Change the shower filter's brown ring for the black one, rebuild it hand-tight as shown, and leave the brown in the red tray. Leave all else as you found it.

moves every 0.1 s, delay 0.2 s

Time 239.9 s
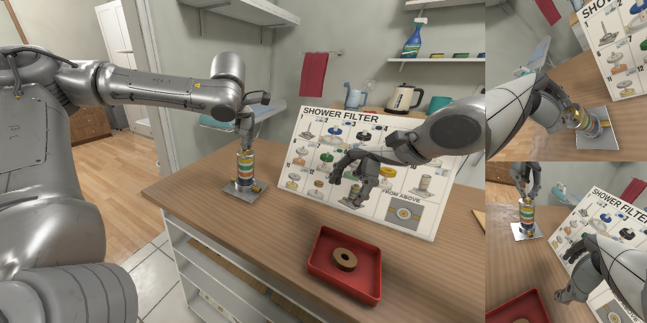C529 R566570343475597499491498600067t512509634i526592636m507593636r489543571e633550256 L504560387501600501471501404013t517463632i525435634m506433635r489454560e410510337 E535528

L499505499500525500500t503472488i498514495
L499505499500524500500t503472488
L499505498500524500500t503472488
L500505498500523500500t503472488
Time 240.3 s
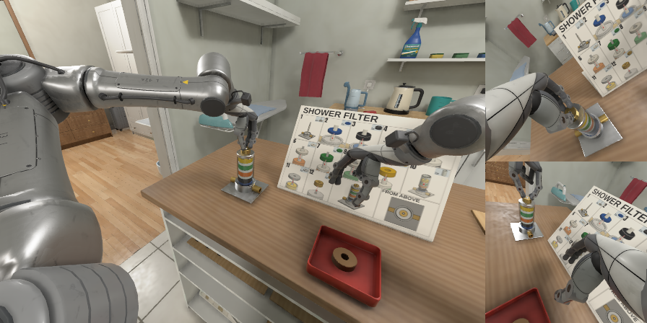C529 R566570343475597499491498600067t512509634i526592636m507593636r489543571e632550257 L504559387502600500443501418012t516463633i525436634m506433635r489453560e405513335 E535528

L500505498500519500500t503472488
L500505498500513500500t503472488e501498500
Lt503472488
L500505498500502501500t503472488
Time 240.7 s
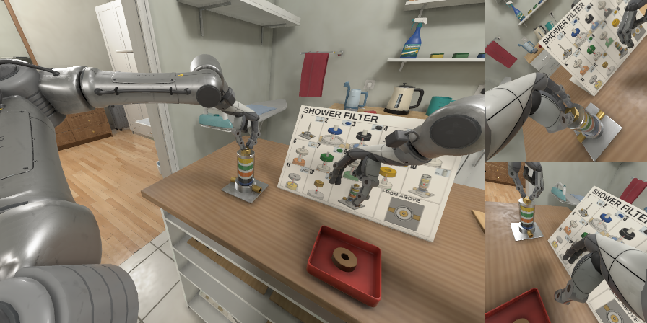C529 R566570343475597499491498600067t512509634i526592636m507593636r489543571e633550257 L504559387503600500420502440011t516463633i526437634m506433635r489453561e403515334 E535528

Lt503472488
Lt503472488
L499504498t502474489i497512495m500514493
L499502498t500487495i498503498m501506496r500502503
L499501498t498505500i500491500m501494499r500501506
Lt498514501i501486501m501488500r500503509
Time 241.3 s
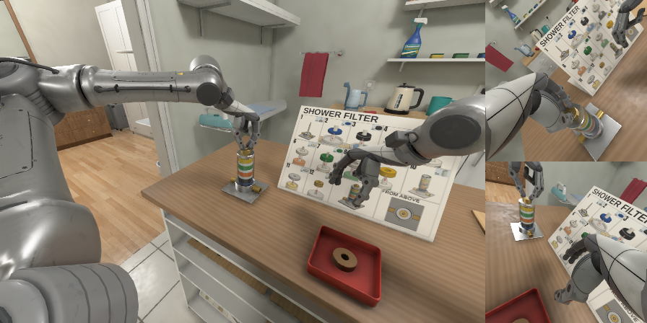C529 R566570343475597499491498600067t512509634i526592636m507593636r489543571e633551257 L504560387502600500418502443011t517463633i526436634m506433635r489453561e403514333 E535528

Lt497517502i500485502m501488501r500502508
Lt497518502i500490501m500492501
L500501498t498513501i499497500m500498500
L500501498t500502500
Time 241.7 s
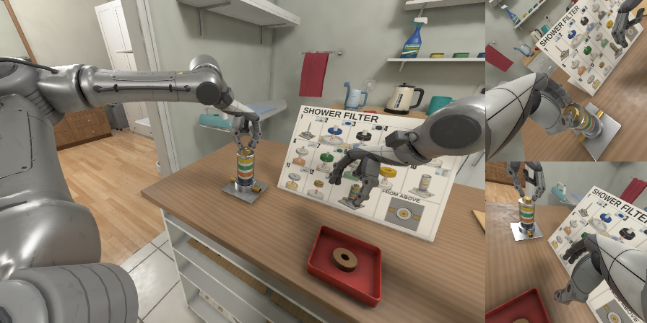C529 R566570343475597499491498600067t512509634i526592636m507593636r489543571e632550256 L504559386502600500418502443023t516465632i526426635m507425635r489456568e403514333 E535528

L501502498t500497500i500501500
L501502498
L501501498
hold
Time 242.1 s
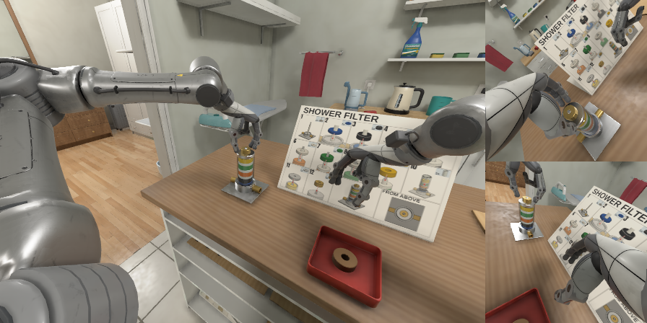C529 R566570343475597499491498600067t512509634i526592636m507593636r489543571e633550256 L504561386502600500418501443043t514480634i525421635m507421635r489457571e402514333 E535528

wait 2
Lt501496500i500504500m500504500
hold
Lt501496500i500505500m500504500
Lt501497500i500504500m500504500
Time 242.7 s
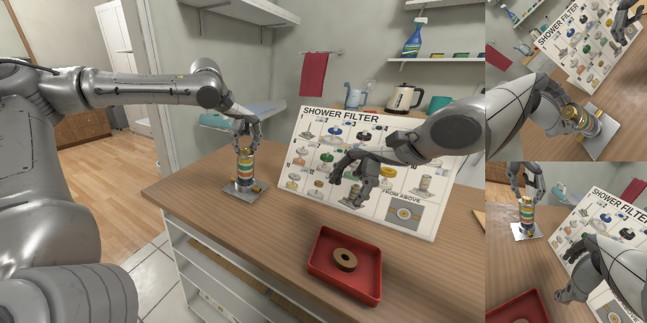C529 R566570343475597499491498600067t512509634i526592636m507593636r489543571e633550256 L504561386502600500418501443039t514477634i526422635m507422635r489457571e402514333 E535528

Lt500497500i500504500m500504500
Lt501497500i500504500m500504500
Lt500501500i500505500m500504500
Li500505500m500504500
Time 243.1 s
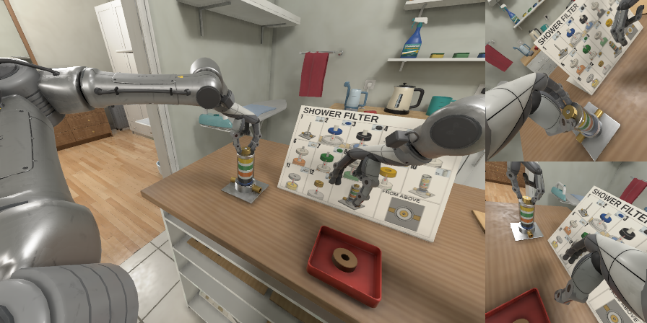C529 R566570343475597499491498600067t512509634i526592636m507593636r489543571e633550256 L504561386502600500418501443029t515473634i526428635m507427635r489457571e402514333 E535528

Lt500494499i500502499m500502499
Lt502474493i498510497m500510496r500500498
Lt505458483i497519492m499518491r500500497
Lt506453477i496523490m499522489r500500497
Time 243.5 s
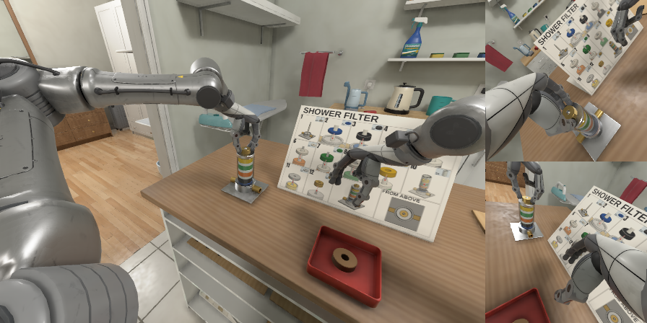C529 R566570343475597499491498600067t512509634i526592636m507593636r489543571e632550256 L504561386502600500418502443027t515474634i526431636m507430635r489457571e402514333 E535528

Lt506455478i496524490r500500497
Lt506454477i496525490m499523489r500500497
Lt506454477r500500497
Lt506454477r500500497
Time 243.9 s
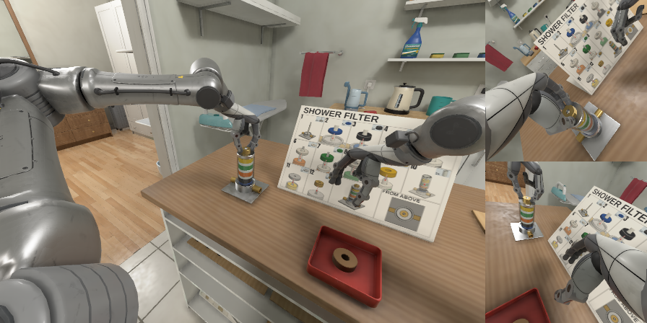C529 R566570343475597499491498600067t512509634i526592636m507593636r489543571e633550256 L504561386502600500418501443022t515469634i525431635m507431635r489457568e402514333 E535528

Lt506454477r500499497
Lt506454477r500499497
Lt506454477r500499497
Lt506454477r500499498
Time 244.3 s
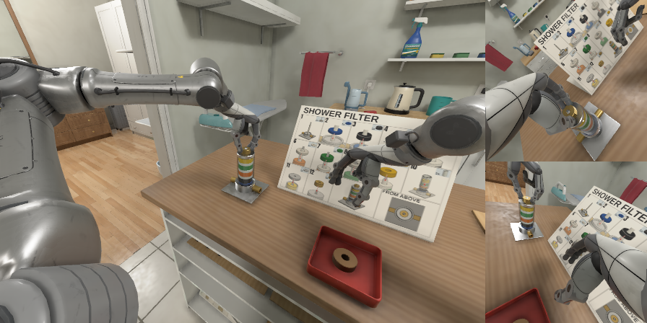C529 R566570343475597499491498600067t512509634i526592636m507593636r489543571e633550256 L504561386502600500418501443022t515470634i525431635m509431635r489457564e403514333 E535528

Lt506454477
Lt506454477r500498499
Lt506454476
L500499499500502500500t506454476
L500499499500504500500t506454476
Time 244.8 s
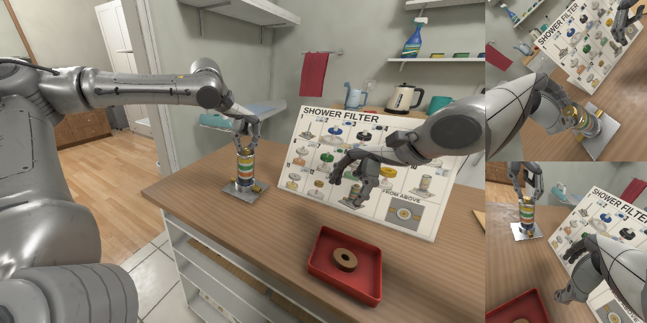C529 R566570343475597499491498600067t512509634i526592636m507593636r489543571e633550256 L504561386502600500418501443022t515470634i525431635m509431635r489454561e403514333 E535528

L501499499500507500500t506454477
L501499498500509500500t506454477
L501499498500510500500t506454476
L501499498500510500500t506454476i497524490
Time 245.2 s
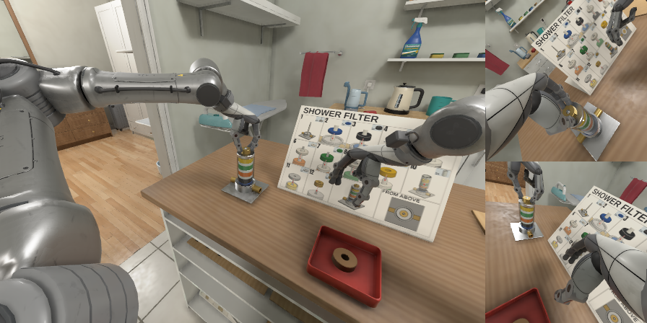C529 R566570343475597499491498600067t512509634i526592636m507593636r489543571e633550256 L504561386502600500414501449022t515470634i525431635m509431635r489453560e403515333 E535528

L501499498500508500500t506454476
L501499498500506500500t506454476
L501498498500504500500t506454476i494522491m496524488
Lt506454476
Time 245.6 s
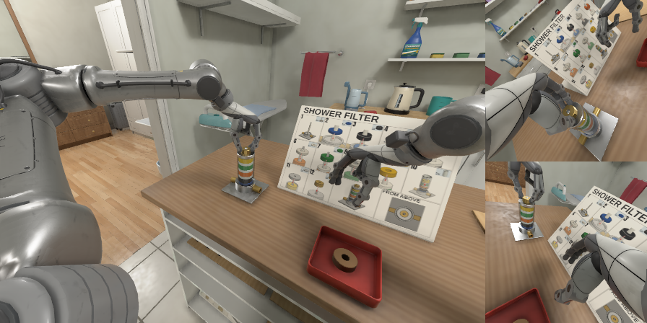C529 R566570343475597499491498600067t512509634i526592636m507593636r489543571e633550256 L504561386502600499409501459022t515469634i528432635m509430635r489453560e403515334 E535528

Lt506454477i494523491m499522489
Lt505454476i496526489m506513494
Lt505455477
L502499498500503500500t505455477m505515493
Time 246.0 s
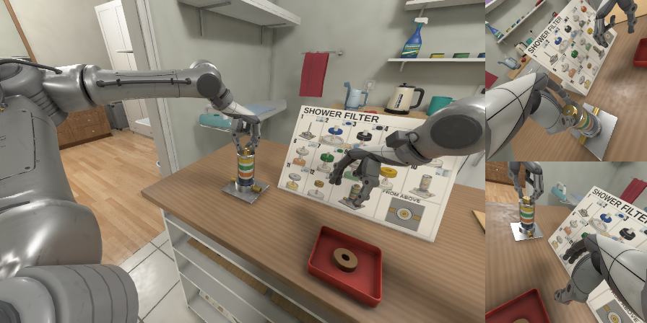C529 R566570343475597499491498600067t512509634i526592636m507593636r489543571e633550256 L504561386502600499408501462019t515469634i526430635m500437633r489453560e403515334 E535528

L502499497500506500500t505455477i491524490m502517492
L502499496500510500500t505455477
L501499496500514500500t505455477
L502499497499517500500t505455477i494527488
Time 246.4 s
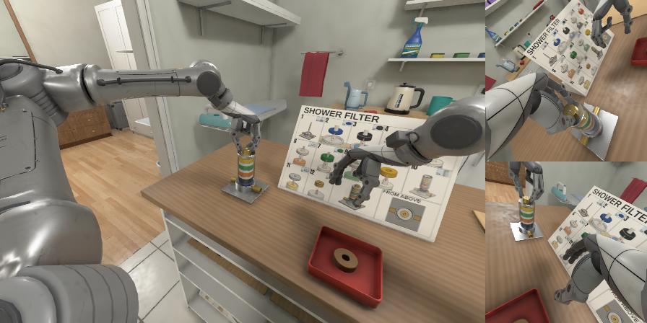C529 R566570343475597499491498600067t512509634i526592636m507593636r489543571e633550256 L504561386502600500406502467019t515468634i529431635m504435634r489453560e404515334 E535528

L502499497499517501500t504456477i495529488
L502500497499514501500t504456477
L502499496499511500500t504456477
L501499496499507500500t504455477
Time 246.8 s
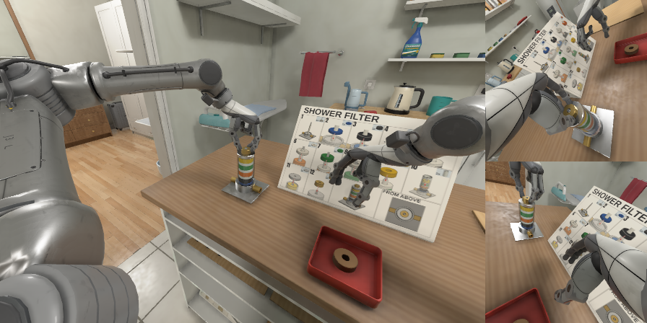C529 R566570343475597499491498600067t512509634i526592636m507593636r489543571e633550256 L504561386502600500401502488019t516468633i527430636m503435634r489453560e405515335 E535528

Lt504456477
Lt503455477
L502499496500501501500t503456477i493528487
Lt503456477
Lt503455477m503517492
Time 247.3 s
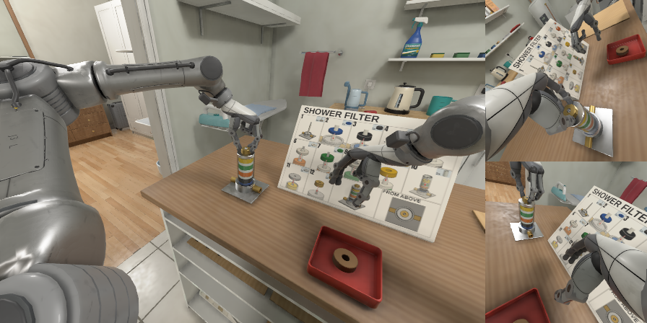C529 R566570343475597499491498600067t512509634i526592636m507593636r489543571e633550256 L504561386502600499400502495019t516468633i528430636m503435634r489453560e407515336 E535528

L501500496500503501500t503455477i494529487
L501500496499507501500t503456477
L501500495499512501500t503456477e511496506
L500500494499515501500t503455477
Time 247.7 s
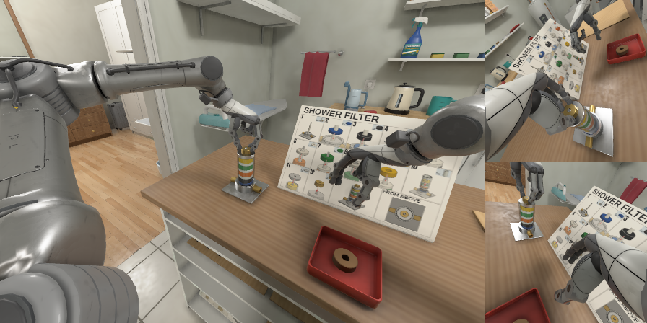C529 R566570343475597499491498600067t512509634i526592636m507593636r489543571e633550256 L504561386502600499400502495020t516468633i527430636m503435634r489453560e407515336 E535528

L499500494499517501500t503455477i486525488
L499500495499517501500t503455477i485526488
L499500496499515501500t503456478i488529487
L499500496499512501500t503457478i495533486
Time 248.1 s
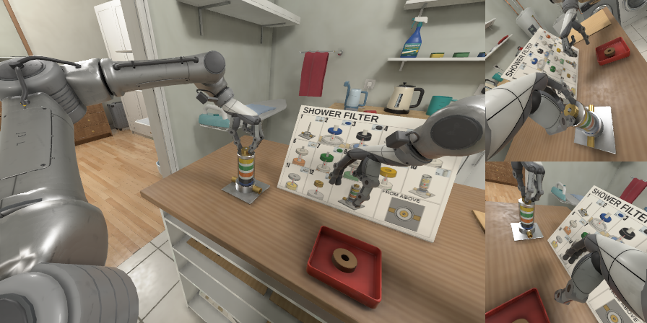C529 R565571343475597499491498600067t512509634i526592636m507593636r489543571e632550256 L504561386502600499401502513018t516468633i533432635m506433635r489453560e410514338 E535528

L498500496499508501500t503457477i492532485m500517491
Lt503457477m500515492
Lt503457478
Lt503457478
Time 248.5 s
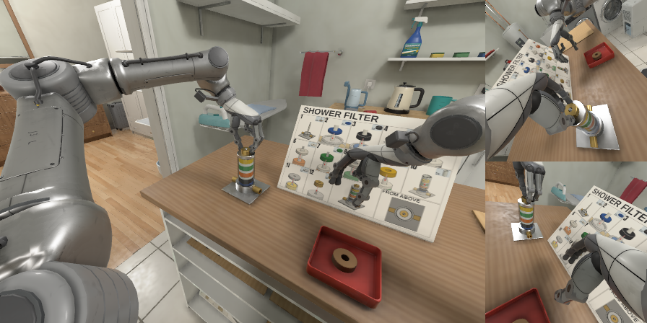C529 R565571343475597499491498600067t512509634i526592636m507593636r489543571e632550256 L505561386502600499404503529019t516467633i527428636m506436634r489453560e413514341 E535528

Lt503457478i494533485
L498500496500502502500t503457478
L498500496500506502500t503457478m500514493
L499501496500510501500t502458478i498532486m500507497
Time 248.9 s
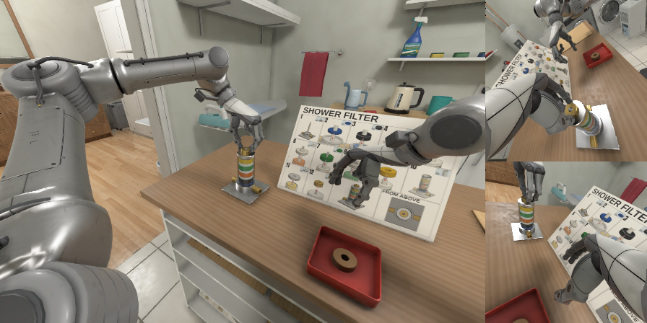C529 R565571343475597499491498600067t512509634i526592636m507593636r489543571e632550256 L504561386502600499405503530019t516467633i527428636m506436634r489453560e413514341 E535528

L499501497500514501500t502458478
L499501496500516501500t502459478i498533486m500503499
L499503496499517501500t504465481i495527490m499510495e518499509
L498506497499514501500t501482491i496516494m499509495
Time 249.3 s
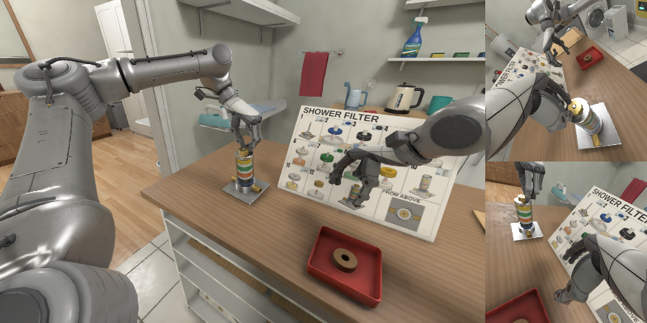C529 R565571343475597499491498600067t512509634i526592636m507593636r489543571e632550256 L505560386502600499411502545000t520444625i526439632m506446629r489453560e416514343 E535528

L497505498500511502500t500485493i494513496m500509495
L497503497500506501500t498495499m500505499
Lt497500502i496509499
Lt497500501i496511496m500503500
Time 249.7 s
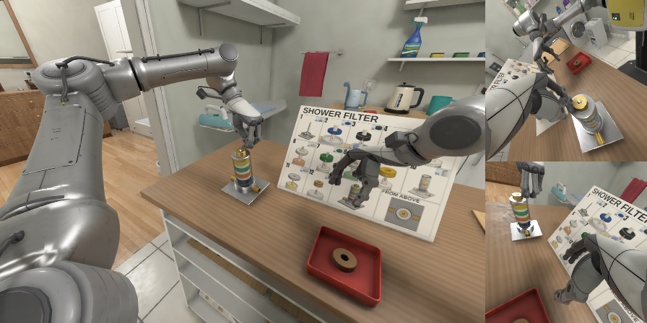C529 R565571343475597499491498600067t512509634i526592636m507593636r489543571e632550256 L505561385501600499420502560000t524425615i525450629m505456624r489453560e421514345 E535528

Lt498497500i495513496m500503500
L498504497499501501500t498495498m500504500
Lt498496498i495514494
Lt498494496i495515493m500503499
